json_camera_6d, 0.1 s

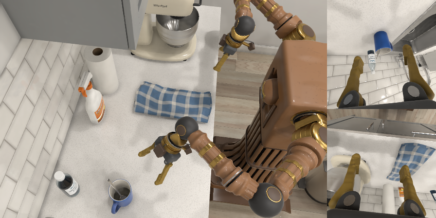R 243 -216 1245, -26 42 87, -32 81 -49, 100. L -44 199 993, -55 67 50, 51 74 -44, 100. Camera 1118, 0 -51 -86
{"right": {"position": [0.243, -0.216, 1.245], "rotation": [0.914, 0.399, 0.076, -0.315, 0.814, -0.487], "gripper": 0.100}, "left": {"position": [-0.044, 0.199, 0.993], "rotation": [0.667, -0.014, 0.745, 0.507, 0.741, -0.440], "gripper": 0.100}}

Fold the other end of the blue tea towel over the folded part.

{"right": {"position": [0.243, -0.216, 1.245], "rotation": [0.913, 0.400, 0.077, -0.315, 0.815, -0.487], "gripper": 0.100}, "left": {"position": [-0.008, 0.187, 0.990], "rotation": [0.752, 0.002, 0.660, 0.410, 0.782, -0.469], "gripper": 0.100}}
